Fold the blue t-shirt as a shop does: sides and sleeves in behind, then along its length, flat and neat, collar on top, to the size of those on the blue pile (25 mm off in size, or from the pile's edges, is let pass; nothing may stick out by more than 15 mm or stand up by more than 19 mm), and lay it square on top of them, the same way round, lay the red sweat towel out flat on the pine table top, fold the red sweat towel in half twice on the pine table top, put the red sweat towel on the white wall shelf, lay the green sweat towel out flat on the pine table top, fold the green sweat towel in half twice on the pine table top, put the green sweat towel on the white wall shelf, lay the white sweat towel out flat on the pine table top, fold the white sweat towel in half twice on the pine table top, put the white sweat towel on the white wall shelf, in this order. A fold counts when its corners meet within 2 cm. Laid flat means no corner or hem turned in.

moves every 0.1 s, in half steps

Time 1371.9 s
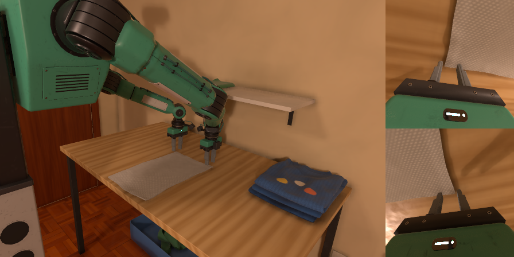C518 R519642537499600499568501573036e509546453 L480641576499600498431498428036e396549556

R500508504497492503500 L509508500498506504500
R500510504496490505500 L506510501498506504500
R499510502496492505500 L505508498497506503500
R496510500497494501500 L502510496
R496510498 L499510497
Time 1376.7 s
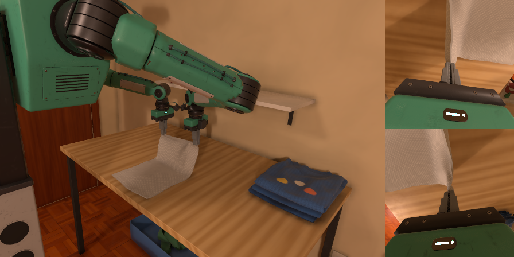C518 R501609519505600506564492576003e529534431 L462610556505600506429508430003e370540571

R467442466503502497500 L472446470503500497500
R467448466502502496500e515478485 L472452470503500497500
R465460465502500496500e512482488 L472464470503500497500e483484510
R465474465503500497500 L470476469503500497500
R464492462503502497500 L467492466503498497500
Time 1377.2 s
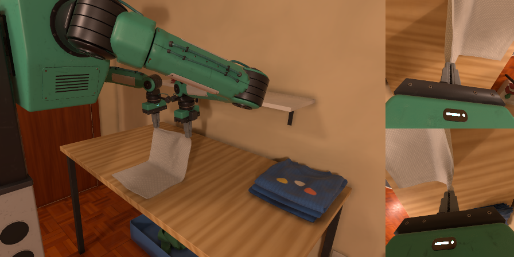C518 R492598510508599509565488575003e533529426 L454600548508599509429513431003e363536574

R461510459504502495500 L466510463504498495500
R459526458507502494500 L464524462507500494500
R459538458507502494500 L464534462507500494500
R461544459507502494500 L464540462505498493500
R461548459507500494500 L464544462505498493500
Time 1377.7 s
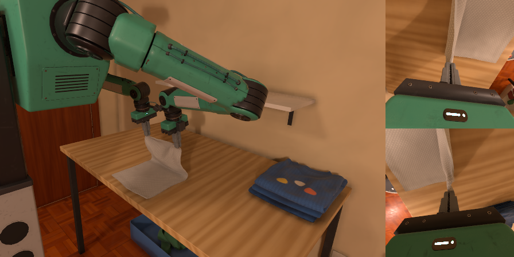C518 R481608499514598514566480573003e532536420 L445608539514598515431520430003e356542572

R462548462507500494500 L466542463507500494500
R464546462505502493500 L468542464507500494500
R468542464504502495500 L469538467504498495500
R469540467506502496500e487526490 L470538469504498495500
R469540467506502496500 L472536470504500495500
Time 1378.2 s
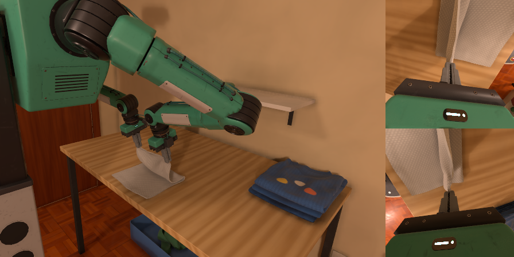C518 R472620490518596519566473571003e528545417 L436620530518596519433526431003e350549568

R470540469506500496500 L473536473504500495500
R473540471504500495500 L474536474504500495500
R473540471504502495500 L474536474504498495500
R473536473506502496500 L477532477507498494500
R474530474506502496500 L477530477
